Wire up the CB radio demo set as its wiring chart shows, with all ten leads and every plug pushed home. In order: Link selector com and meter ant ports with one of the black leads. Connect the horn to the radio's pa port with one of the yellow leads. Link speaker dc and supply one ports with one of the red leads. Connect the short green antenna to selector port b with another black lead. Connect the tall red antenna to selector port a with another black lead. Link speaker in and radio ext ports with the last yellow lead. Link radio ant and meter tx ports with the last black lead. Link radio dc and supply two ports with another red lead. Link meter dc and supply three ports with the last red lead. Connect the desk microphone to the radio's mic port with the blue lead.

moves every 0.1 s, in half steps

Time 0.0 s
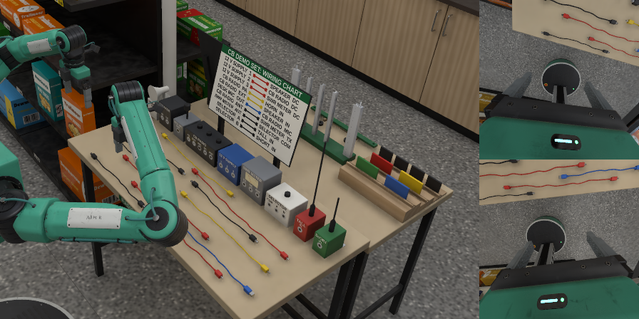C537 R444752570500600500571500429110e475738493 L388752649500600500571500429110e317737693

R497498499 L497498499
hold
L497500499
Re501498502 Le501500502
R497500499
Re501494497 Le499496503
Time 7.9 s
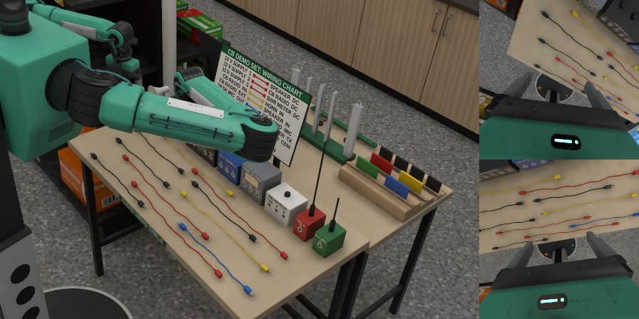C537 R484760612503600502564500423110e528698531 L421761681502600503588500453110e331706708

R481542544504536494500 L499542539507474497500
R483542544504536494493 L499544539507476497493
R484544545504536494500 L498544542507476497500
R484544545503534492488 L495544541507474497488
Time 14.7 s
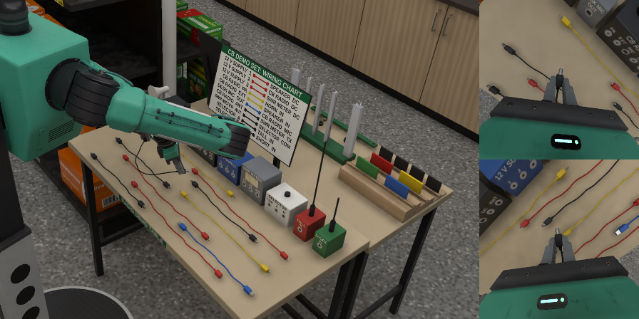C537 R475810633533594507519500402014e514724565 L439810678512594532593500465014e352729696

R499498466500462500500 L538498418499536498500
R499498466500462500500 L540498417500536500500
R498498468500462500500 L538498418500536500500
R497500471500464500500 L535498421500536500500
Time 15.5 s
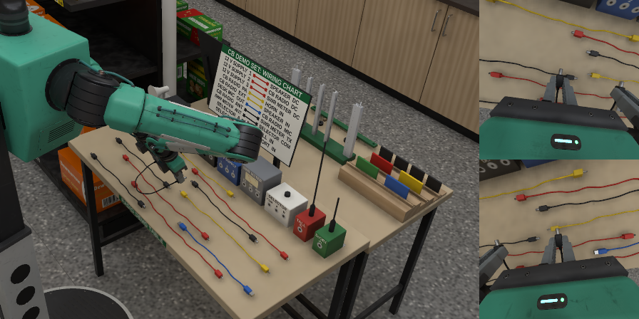C537 R475810622526594522563501422014e520717552 L453810648525594524567500426014e369730688

L501498493497502499500
R498498501500500500500
L496498500500500500500
hold
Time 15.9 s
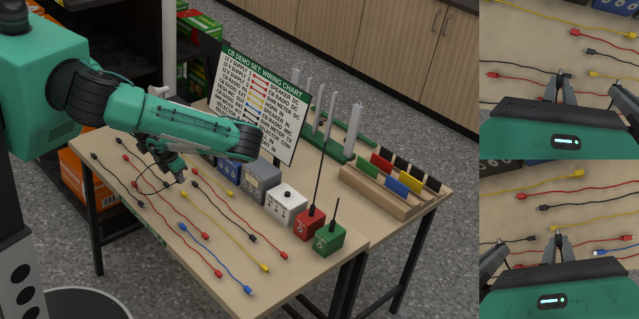C537 R475810622526594522565500424014e521717552 L454810646526594522565500424014e370730688

R497498499
L498498501
R496498500 L496498502
R494498502 L495498504
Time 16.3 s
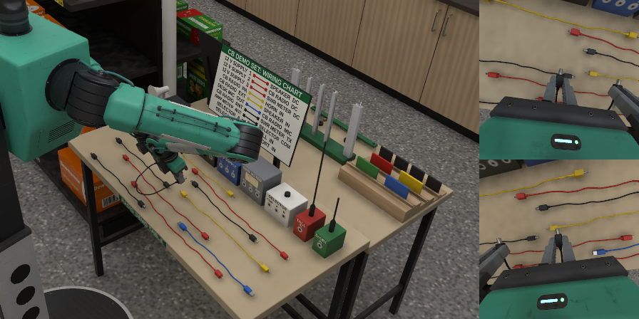C537 R475810622526594523565500424014e521717552 L454810646526594522565500424014e370730688

hold
hold
hold
B501497500
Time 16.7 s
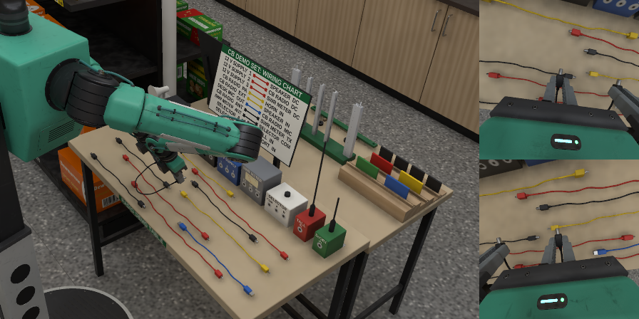C537 R474810622526594523565500424014e520717553 L454810647526594522565500424014e369730688

B503488500
R499500498 L499500498 B507476500
B510464500
B512454500
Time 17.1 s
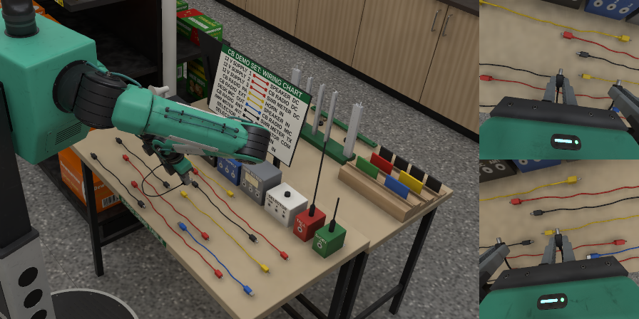C537 R483810619527594522565500424014e530717549 L462810643527594522565499424014e379730685

B514447500
R500498496 B516441500
B517439500
B517440500
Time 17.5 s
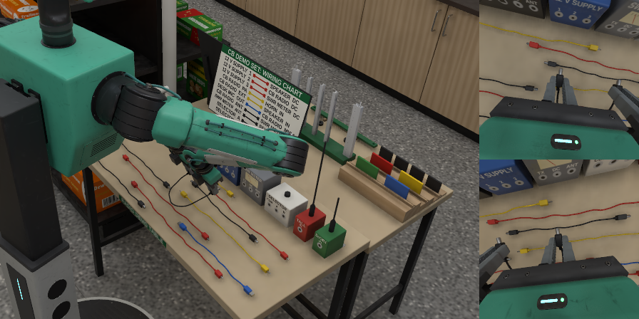C537 R507810608526594523565500424014e553717539 L487810633526594522565500424014e402730675

B516444500
B514450500
B511458500
B508469499
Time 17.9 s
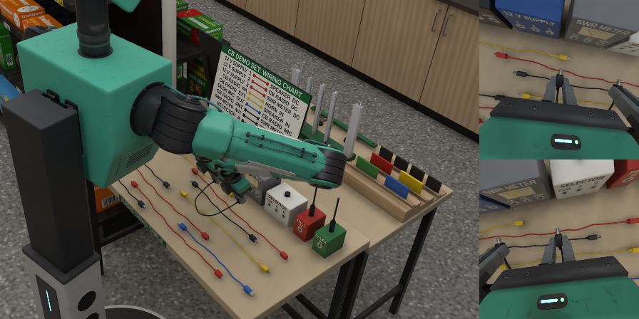C537 R529810600526594523565500424014e574717531 L508810624526594522566500424014e423730666

B505481500
hold
hold
hold
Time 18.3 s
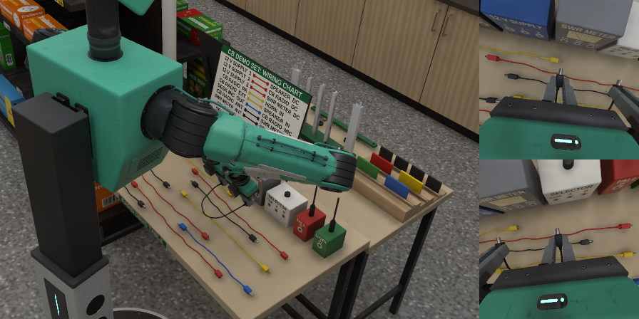C537 R533810598526594523565500424014e579717529 L512810623526594522565500424014e427730665

hold
hold
hold
hold
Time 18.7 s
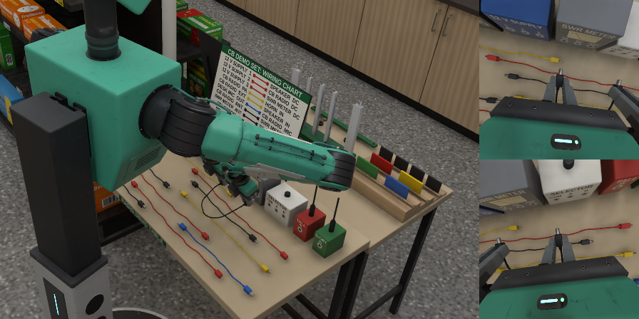C537 R533810598526594523565500424014e579717528 L512810622526594522565500424014e428730664

hold
R508516510 L504508505
R525536520 L513518510
R537552528 L521526513500502500500
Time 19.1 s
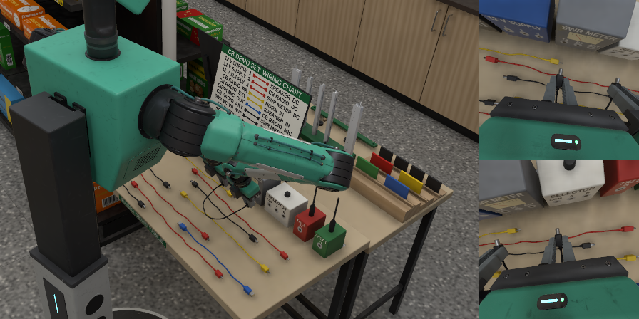C537 R536814600526594522565500424014e578718529 L514812624526594522566500425014e429731664

R541556531 L522526512
R530542525 L512514508
R517522515 L501502502
R505508507 L497498499
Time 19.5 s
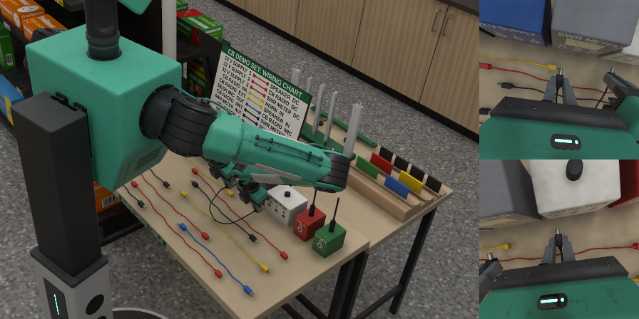C537 R543824605526594522565500424014e577721532 L517816626526594522565500424014e430731662

hold
hold
hold
R509498507500502500500
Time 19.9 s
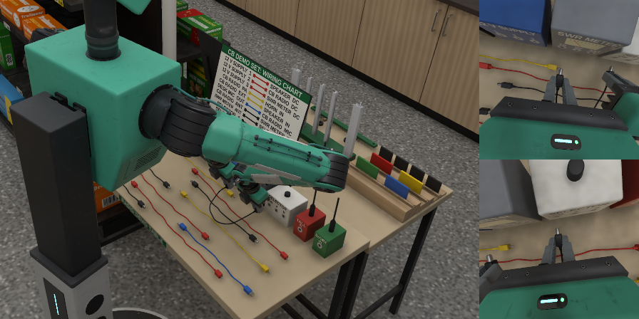C537 R543824606526594523565500424014e576721532 L517816625526594522565500424014e431732662

R520500511
R521498515
R519498514499500498500
R517498515
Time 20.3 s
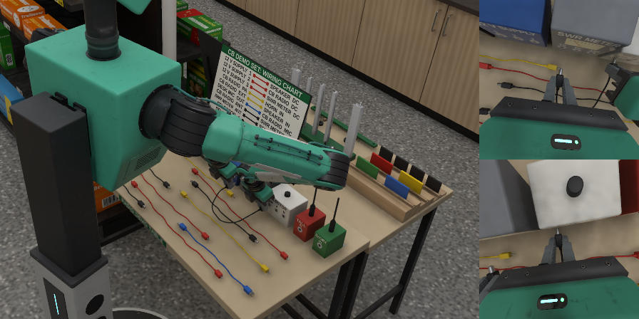C537 R548824609526594522564500423014e577720533 L517816625526594522565500424014e431732662

R516498517
R518498518
R518498518
R518500518
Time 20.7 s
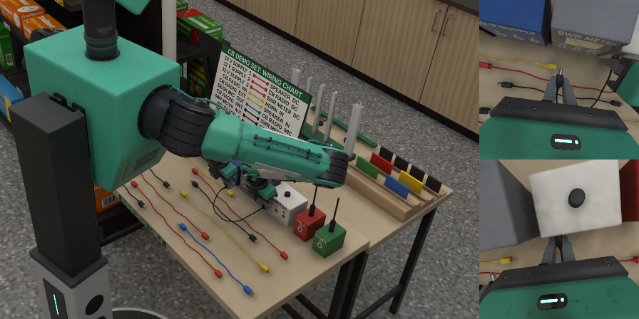C537 R550824611526594521564499423014e577720535 L517816625526594522565500424014e431732662

hold
R505498507
R497498499
R495498498
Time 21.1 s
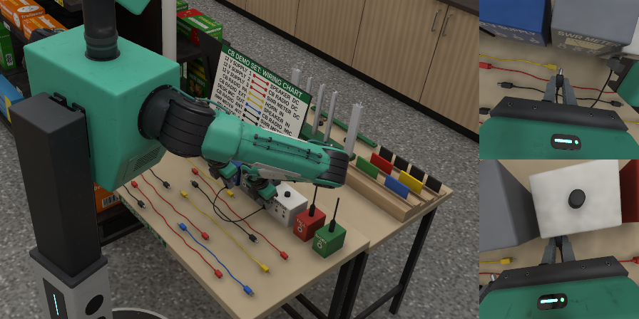C537 R550824611526594521564499423014e577720534 L517816626526594522565500424014e431732662

hold
hold
hold
R496498500500500500515
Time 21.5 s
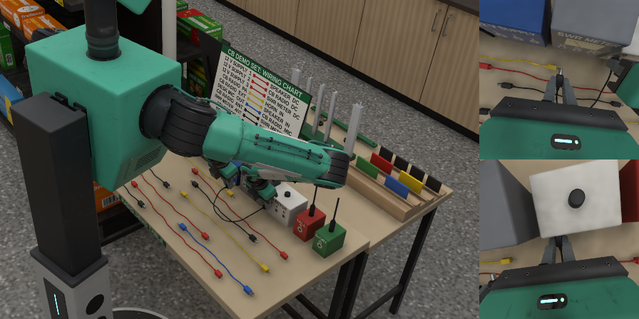C537 R550824611527594522564499423014e577720534 L517816626526594522565500424014e431732662

R496498500500500500511
hold
hold
R497494499
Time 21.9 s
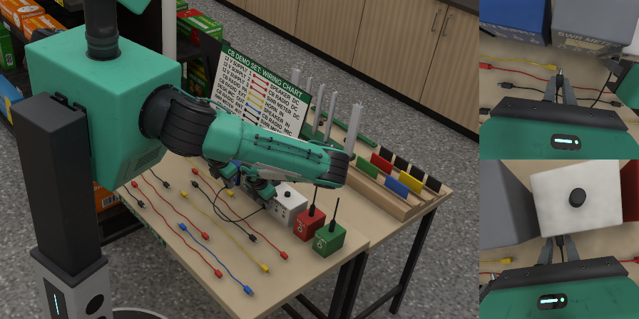C537 R550824611527594522564499423025e577720534 L517816626526594522565500424014e431732662

R494474496
R494452491 L499498498
R500448474 L511498485
R508458456 L525498470
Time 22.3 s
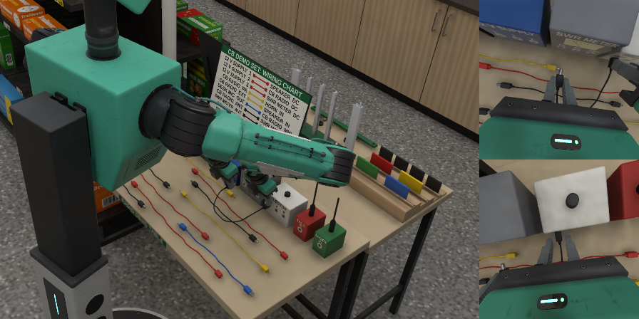C537 R549817608527594522564499423025e579716530 L518816625526594522565500424014e432732661

R520478438 L540502460
R528496426 L551506460
R526502436e512482445 L550516469
R519500456e507486465 L543526483
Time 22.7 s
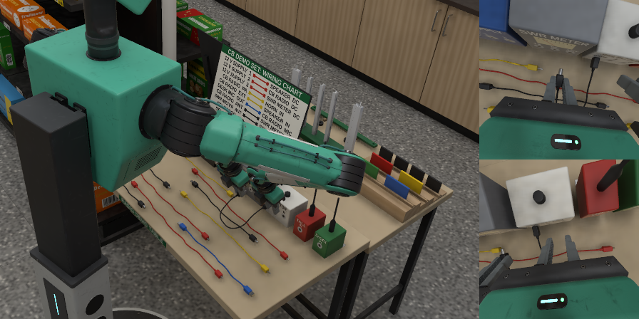C537 R555814594526594522564500423025e583711517 L529818617526594522565500424014e441734653

R508498482e504492483 L530532501
R498498494e501498497 L523528514
L516516517
L513504512
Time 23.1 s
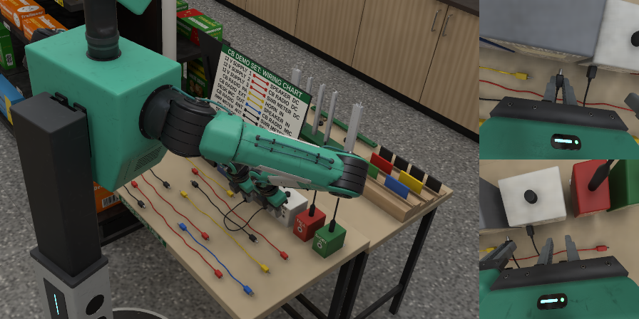C537 R556814592527594522564500423025e583710515 L534824618526594522565500424014e445736648

R499498498 L513498510
L514496514
L517498515
L518498517
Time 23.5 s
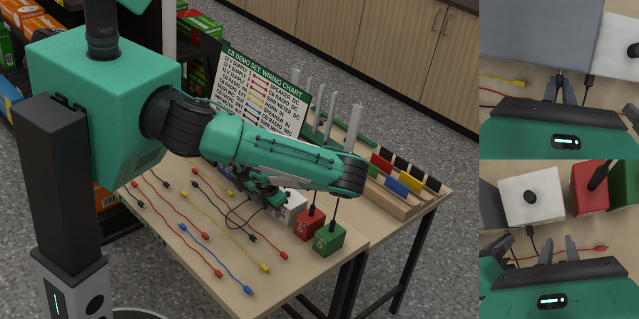C537 R556814591527594522564500423025e583710515 L538824621526594522565500424014e447735647

L518498517
L519498516
L517498515501502497500
hold
